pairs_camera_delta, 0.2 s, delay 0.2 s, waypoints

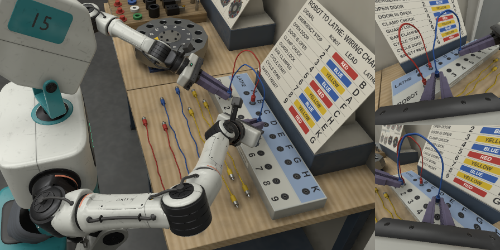R 216 -3 1270, 52 -12 85, 80 42 -43, 14. L 129 -106 1378, 84 51 19, -25 67 -70, 14. Base. Camera 973, 0 -72 -69

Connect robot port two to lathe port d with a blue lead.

R: position x=+28 y=-19 z=+31 rotation rx=+0.0 ry=+0.3 rz=-0.1 grip=-14 | L: position x=+20 y=+9 z=+3 rotation rx=+0.1 ry=+0.0 rz=+0.0 grip=-13 | base forward=+0 left=+0 turn_left=+0.0
